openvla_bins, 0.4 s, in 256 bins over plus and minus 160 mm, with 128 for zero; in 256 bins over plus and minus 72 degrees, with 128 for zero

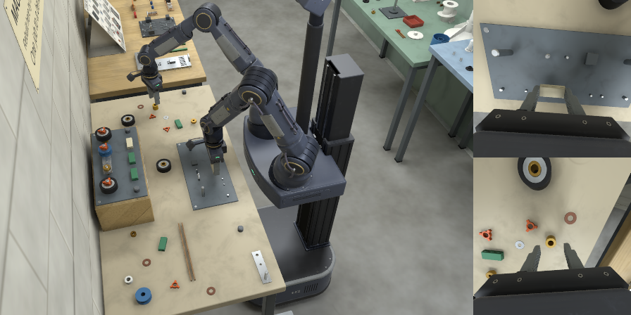R -364 -261 2004, 0 70 71, -58 -58 57, 47. L -82 35 1722, 0 70 71, -25 -69 68, 49. Camera 1304, 0 -70 -71

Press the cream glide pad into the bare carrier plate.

128 128 128 128 128 128 108 123 79 179 128 127 128 91
